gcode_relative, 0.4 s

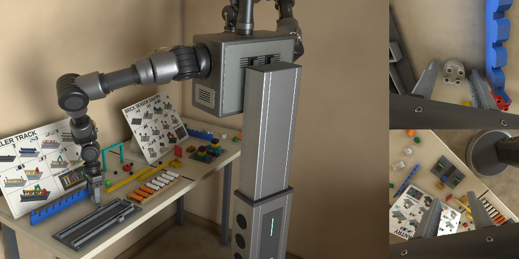R 370 -199 511, 0 0 -100, -98 22 0, 41. L 320 523 19, 0 0 -100, 100 0 0, 46. Base. Camera -1046 968 855, 77 -53 -36, -56 -83 2

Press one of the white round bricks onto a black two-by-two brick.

T2 G91 G1 X0.0 Y0.0 Z0.0 A0.0 B0.0 C0.0 S6.5
